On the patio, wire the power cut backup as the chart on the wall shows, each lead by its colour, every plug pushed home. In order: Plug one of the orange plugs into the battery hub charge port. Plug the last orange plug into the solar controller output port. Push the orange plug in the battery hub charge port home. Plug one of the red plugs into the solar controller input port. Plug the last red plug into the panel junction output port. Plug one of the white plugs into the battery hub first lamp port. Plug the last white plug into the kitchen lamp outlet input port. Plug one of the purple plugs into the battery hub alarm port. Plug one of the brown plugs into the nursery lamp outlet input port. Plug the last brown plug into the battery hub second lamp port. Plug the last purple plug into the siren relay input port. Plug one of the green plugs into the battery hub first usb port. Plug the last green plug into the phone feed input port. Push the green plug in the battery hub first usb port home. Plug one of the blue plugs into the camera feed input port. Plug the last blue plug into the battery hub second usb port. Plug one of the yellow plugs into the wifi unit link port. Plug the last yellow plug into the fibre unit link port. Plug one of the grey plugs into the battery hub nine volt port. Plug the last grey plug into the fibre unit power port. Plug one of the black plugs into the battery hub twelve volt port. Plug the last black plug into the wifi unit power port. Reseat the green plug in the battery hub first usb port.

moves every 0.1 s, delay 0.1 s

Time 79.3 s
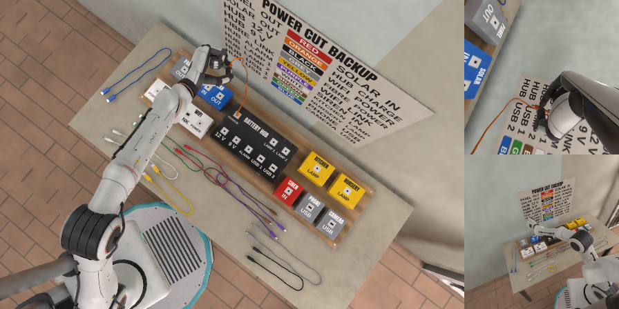C581 R496761371587544522475499597000t524552654i526578657m509564589r486561579l469559572e421678240

R496535502
R495534502
R493531498
R492527492
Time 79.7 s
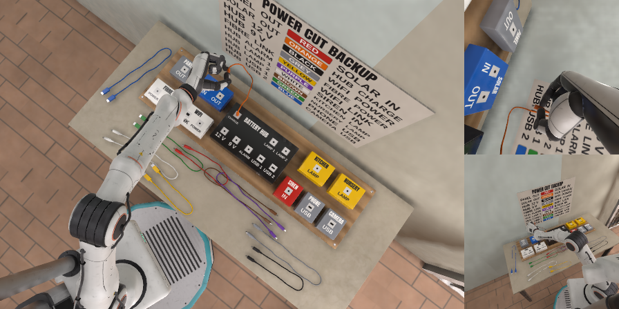C581 R494776372587544522475499597000t524552654i526578657m509564589r486561579l469559572e422684246

R489521485
R486519478
R486513478
R489511480
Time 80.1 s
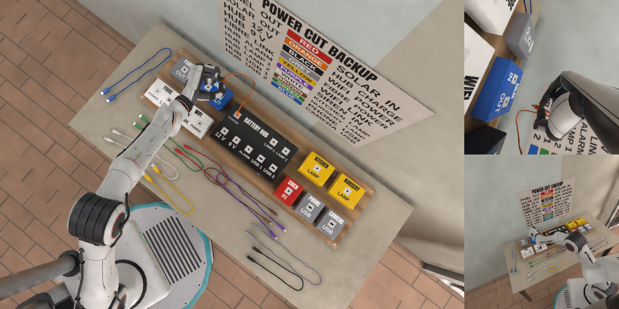C581 R488785365587543523475499597000t524552654i526578657m509564589r486561579l469559572e421684246

R493508485
R495507489
R497504494
hold
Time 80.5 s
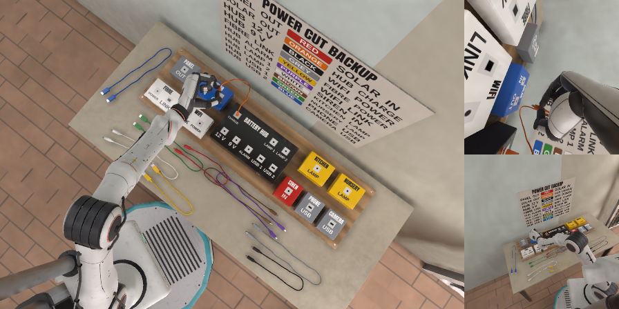C581 R485788360587543523475499597000t524552654i526578657m509564589r486561579l469559572e419682245

hold
hold
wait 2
R501500499
hold
